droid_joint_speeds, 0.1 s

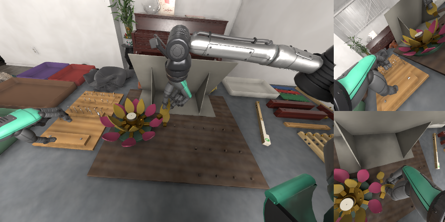R joints 118 50 -96 116 91 -96 136, 467 -133 144, -7 44 -90, 35 -83 -44, 0, tips 15 39 123, 24 51 125, 6 53 124, -10 43 56, -22 42 51. L joints 107 94 -107 127 96 -20 -16, 491 239 96, 33 -26 -91, -71 57 -42, 58, tips 15 -10 124, 24 -84 125, 6 -83 126, -10 -41 66, -21 -39 60. Torso joints 182. Base. Camera 173 -27 428, 66 -25 -70, -29 -95 6

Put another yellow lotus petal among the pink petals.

[0.36, -0.30, -0.27, -0.20, 0.26, 0.05, 0.47, 1.00, 0.000, 0.000, 0.000, 0.002, -0.008, -0.009, 0.000, 0.000, 0.000, 0.000, 0.000, 0.000, 0.000, 0.000, 0.000, 0.07, 0.06, 0.07, 0.05, 0.02, -0.09, 0.03, 0.39, 0.000, 0.000, 0.000, 0.000, 0.000, 0.000, 0.000, 0.000, 0.000, 0.000, 0.000, 0.000, 0.000, 0.000, 0.000, -0.028, 0.000, 0.000, 0.00]
